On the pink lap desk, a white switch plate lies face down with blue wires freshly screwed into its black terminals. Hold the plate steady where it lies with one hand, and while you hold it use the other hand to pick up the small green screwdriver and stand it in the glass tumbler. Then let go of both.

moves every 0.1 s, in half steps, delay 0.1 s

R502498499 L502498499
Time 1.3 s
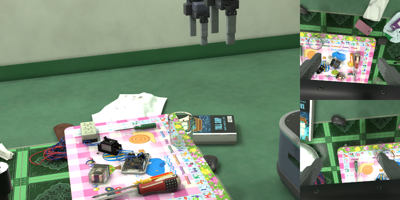C522 R534607643500600500521500402110e599509664 L542583558500600500521500402110e617510538

L498500501
L496504502
L490512503499502503500
L486516503500502504500
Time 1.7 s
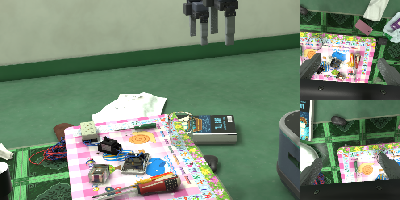C522 R534607643500600500521500402110e599509664 L542584558500600500521500402110e616511538

L480524502501502506500
L474530503499504507496
L470538503499504507500
L463542504500504509500
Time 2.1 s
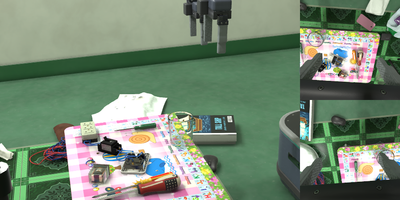C522 R534607643500600500521500402110e599509664 L536590559496600500518500402106e613513539

L458546502499504512500
L457546500500506513497
L454550502500506513500
L454552507500506513500
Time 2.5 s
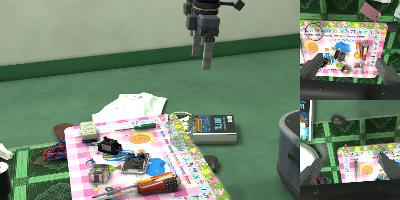C522 R534607643500600500521500402110e599509664 L526601560487599500514502401103e606518540

L454558507499506514500
L452560503500508516495
L450562504501508515500
L449564507500506516500
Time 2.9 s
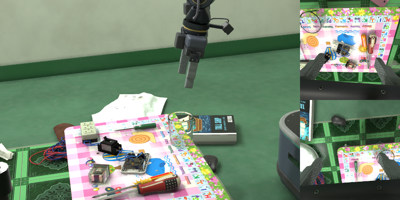C522 R534607643500600500521500402110e599509664 L515615561476597501509503400098e598526542

L452562508500508516500
L456554508500508516495
L459552508500508516500
L459554508500508516500
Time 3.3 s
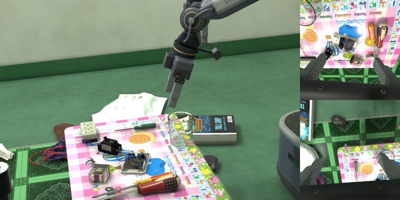C522 R534607643500600500521500402110e599509664 L505628563466594502502503400093e591534544

L458558507500508516500
L461554503500506516496
L465550503500506516500
L466548505500508516500
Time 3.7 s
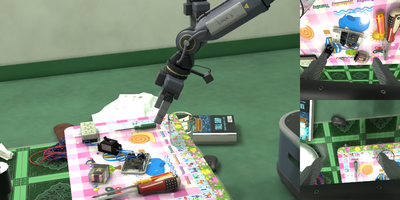C522 R534607643500600500521500402110e599509664 L497639564457590504498503400089e587542545

L469548505501508515500
L473546505501506515500
L477542503499506514500
L478536501500506513500
